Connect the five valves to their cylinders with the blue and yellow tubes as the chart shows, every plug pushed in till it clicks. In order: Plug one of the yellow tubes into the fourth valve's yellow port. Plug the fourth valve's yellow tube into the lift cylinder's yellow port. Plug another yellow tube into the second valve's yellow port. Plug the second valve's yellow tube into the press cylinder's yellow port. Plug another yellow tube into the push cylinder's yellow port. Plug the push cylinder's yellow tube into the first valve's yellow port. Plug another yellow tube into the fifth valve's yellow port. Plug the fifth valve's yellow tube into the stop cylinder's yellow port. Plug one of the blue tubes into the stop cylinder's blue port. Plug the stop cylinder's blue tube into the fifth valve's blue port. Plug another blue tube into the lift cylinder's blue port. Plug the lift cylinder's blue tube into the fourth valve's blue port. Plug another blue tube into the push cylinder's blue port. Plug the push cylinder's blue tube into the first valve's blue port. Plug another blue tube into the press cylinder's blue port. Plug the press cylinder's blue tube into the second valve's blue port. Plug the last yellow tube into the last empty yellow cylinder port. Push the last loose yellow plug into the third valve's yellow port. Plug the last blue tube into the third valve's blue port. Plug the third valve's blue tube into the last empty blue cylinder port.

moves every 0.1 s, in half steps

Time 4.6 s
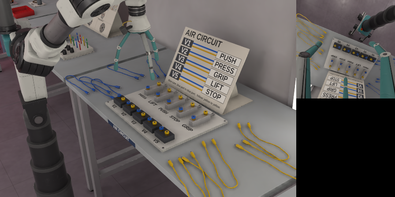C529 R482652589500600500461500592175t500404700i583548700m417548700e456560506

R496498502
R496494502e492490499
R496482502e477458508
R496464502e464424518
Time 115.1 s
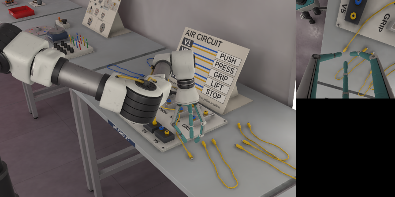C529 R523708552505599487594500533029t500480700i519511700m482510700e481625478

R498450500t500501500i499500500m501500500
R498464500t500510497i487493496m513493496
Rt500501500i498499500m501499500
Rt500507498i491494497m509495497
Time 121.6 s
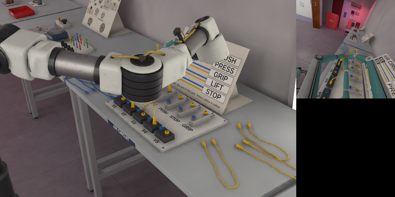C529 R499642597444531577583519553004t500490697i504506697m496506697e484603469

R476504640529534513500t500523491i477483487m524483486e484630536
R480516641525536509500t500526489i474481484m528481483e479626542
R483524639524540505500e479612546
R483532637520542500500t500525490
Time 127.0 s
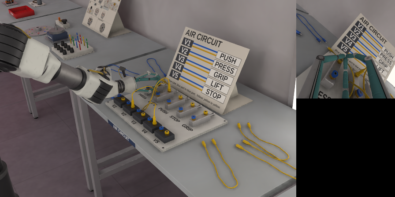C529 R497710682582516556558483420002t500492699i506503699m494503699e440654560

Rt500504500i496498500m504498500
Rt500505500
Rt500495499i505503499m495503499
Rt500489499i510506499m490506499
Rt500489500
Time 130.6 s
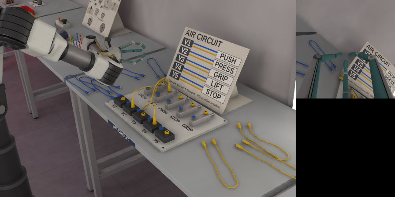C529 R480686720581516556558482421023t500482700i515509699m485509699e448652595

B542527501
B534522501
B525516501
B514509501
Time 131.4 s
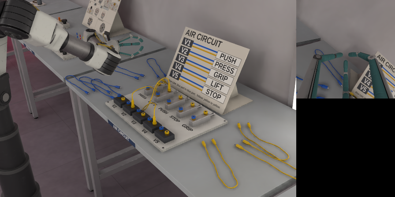C529 R478686739581516556558483421023t500482700i515509699m485509699e446652614

hold
hold
hold
hold
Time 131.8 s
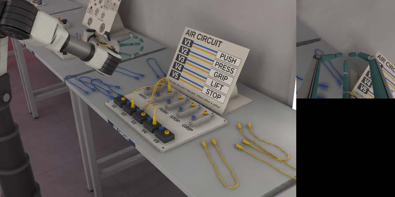C529 R478686740581516556558483421023t500482700i515509699m485509699e446652614

hold
hold
R498496496500506504500
R501494494501512508500e483510508
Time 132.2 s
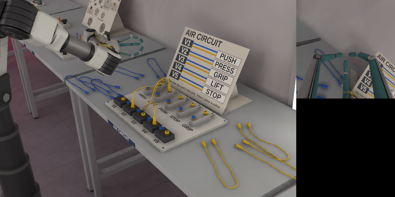C529 R478686739582517555557483420023t500482700i515509699m485509699e446652614

R503492492503520512500e466520512
R505494489502526516500e454528517
R510492483504534521500e441530524
R512492479505538525500e432530531
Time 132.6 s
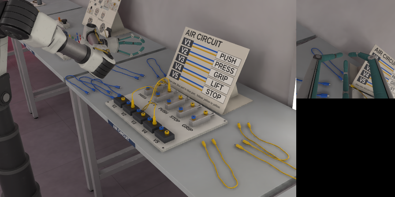C529 R480685737587524543546490412023t500482700i515509699m485509699e439656617

R513492477505542527500e431520539
R515494473505542527500e433512543
R517492474507542527500e444498548
R519492472507542527500e448490549
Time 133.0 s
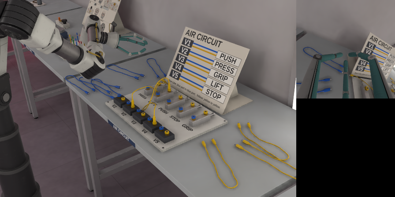C529 R483686732590537523525499403023t500482700i515509699m485509699e429659623

R519490472509542529500e454484549
R519490472509542529500e460476550
R521490472509542529500e462474550
R521492470509542527500e470468549
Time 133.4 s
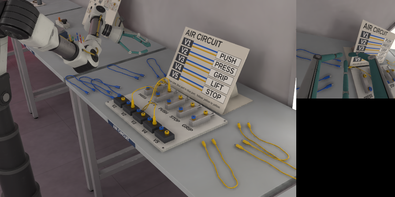C529 R487686726586551504501506400023t500482700i515509699m485509699e422656630

R524494468511542527500e483462544
R524492468511540527500e487458543
R524494468513540528500e490458539
R524494466513540530500e498456536
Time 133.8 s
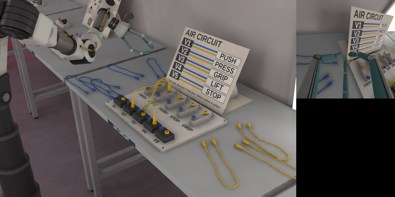C529 R491686720576565489477511403023t500482700i515509699m485509699e419650637

R524496466515540530500e504454533
R526496465515540528500e507454531
R526496467517538528500e511456525
R524498466517538528500
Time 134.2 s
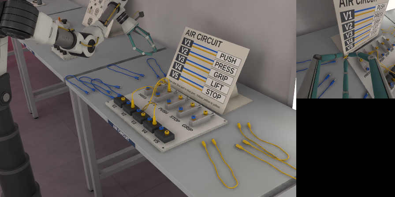C529 R494687714560577480454513412023t500482700i515509699m485509699e419644642

R526498467519538528500
R526500467519538528500e525460515
R526504467521536528500e525466511
R522504468521536528500e526468505
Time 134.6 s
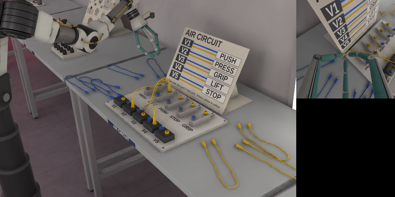C529 R498688709542588479435513425023t500482700i515509699m485509699e423639644

R522506468523536527500e524472505
R522506468523536527500e524476501
R520510468525536527500e522482498
R519510470525536525500e520484500
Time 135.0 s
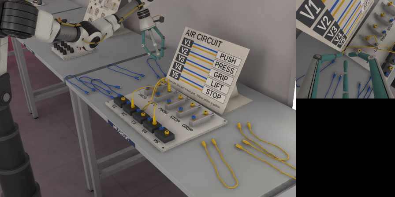C529 R500691704524596484419511442023t500482700i515509699m485509699e426636644

R519512472525534525500e519488496
R517514472528534523500e514494500
R515516473528534523500e510496497
R513516475526532521500
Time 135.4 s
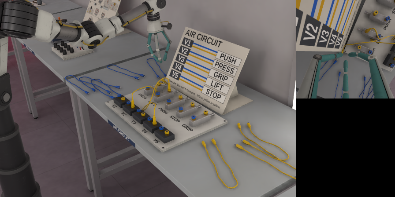C529 R503694701509600496408506461023t500482700i515509699m485509699e427635644

R508516479524530519500
R506516481522526517500e507502495
R504514484519522512500e500502498
R503510488517518510500e500498502
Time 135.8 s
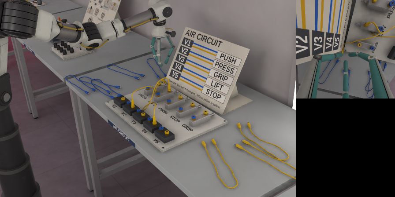C529 R504697699500600508403502475023t500482700i515509699m485509699e427636643

R501508492511514507500e502496500
R501504492509510505500
hold
hold
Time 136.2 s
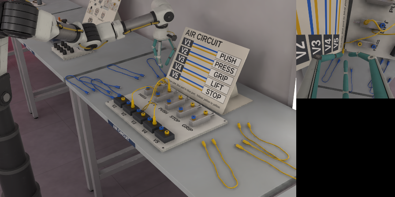C529 R504698698497599513402500480023t500482700i515509699m485509699e426637644

R496498500
R496498500
hold
hold
R496502498500506500500t500503499i498499499m502498499
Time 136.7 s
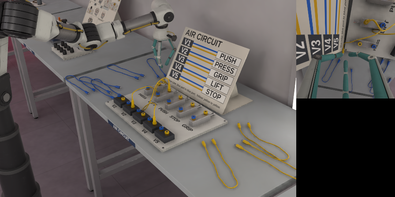C529 R504698699497599514402500480023t500482700i515509699m485509699e425637644

R498508496498514500500t500507498i492496498m507495498
R499514494496524500500t500502500i499499500m501499500
R499516494496532500500t500504499i495497499m505497499
R499518494494540499500t500497501i504502501m497502501
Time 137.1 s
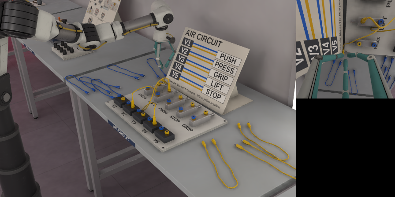C529 R505701698499599512400500494012t500488699i510506698m489506698e425637644

R499518494494544499500i503502501
R501518494494546499500
R500516496494546499500
R500516496494546501500
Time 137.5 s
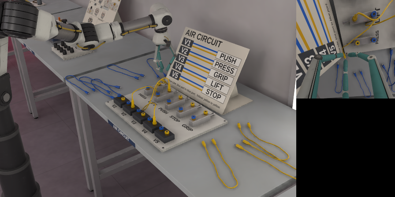C529 R505704697502600508402500520019t500484699i514508699m486508699e423636645

R500516496494546501500
R501516494494546501500
R503516494494548501500
R501518494496548502500
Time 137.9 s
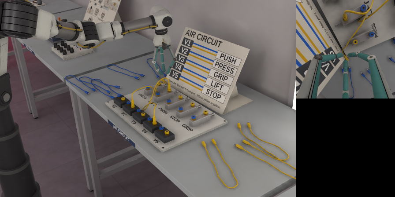C529 R506708696502600504411500545019t500484699i514508699m486508699e424635645

R501518494496546502500
R501520494496546504500
R501522494496544504500
R503526494496540504500
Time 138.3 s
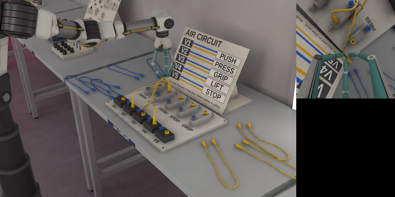C529 R507711695501600501425500566019t500484699i514508699m486508699e427633645

R503532494496534502500
R503538492498522502500
R501542492
R499542492
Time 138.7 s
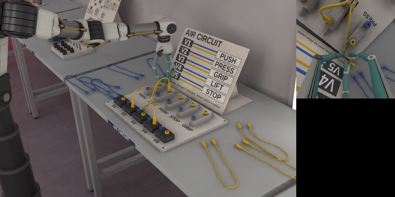C529 R508718694500600500434500575019t500484699i514508699m486508699e431633643

R499536494
R498526496
R496518498
hold
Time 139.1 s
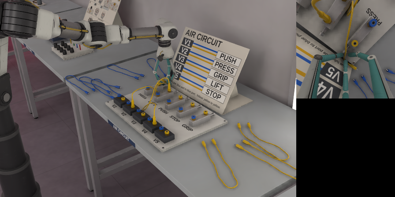C529 R508723694500600500434500575019t500484699i514508699m486508699e433634641

hold
Rt500499500
Rt500502500i498499500m501499500
Rt500504500i496498500m503498500
hold
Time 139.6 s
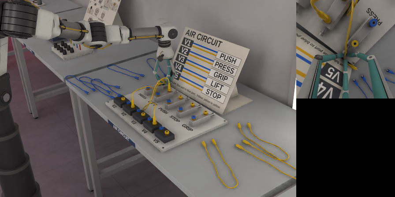C529 R508723694500600500434500575014t500487699i512507699m488507699e433634641

Rt500504500i496498500m503498500
Rt500504500i497498500m503498500
Rt500504500i497498500m503498500
Rt500504500i497498500m504498500
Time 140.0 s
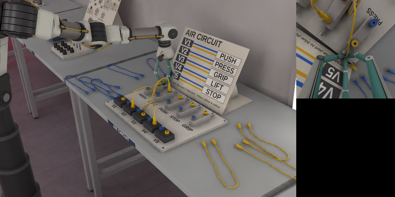C529 R508723694500600500434500575007t500491699i508505699m490505699e433634641

Rt500504500i497498500
Rt500505500i497498500m504498500
Rt500505500i496498500m505498500
Rt500506500m505497500
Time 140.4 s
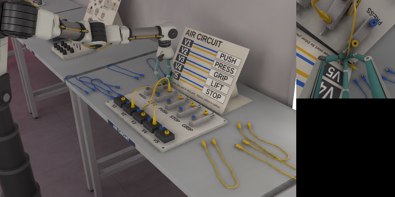C529 R508723694500600500434500575004t500493700i506504700m491506700e433634641

Rt500507499i495497500m506496499
Rt500502499m507496499
Ri494495499m507495498
Rt500505498i497497498m504497498
Rt500510497i492495496m509495496
Rt500514495i487492494m514492494
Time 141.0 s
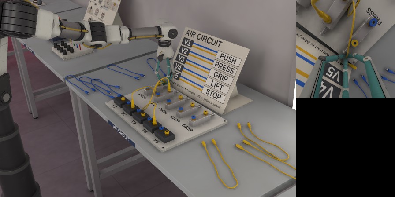C529 R508723694500600500434500575002t500493701i505503700m492505701e433634641

R494502495t500516494i484490492m517490492
hold
hold
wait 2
R494486497
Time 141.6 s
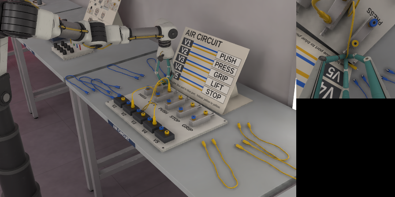C529 R508723694500600500434500575000t500495700i504504700m494505699e433634641

R494470497e502498500
R494448497500496500500e495494508
R494430497500492500500
R494416497500486500500
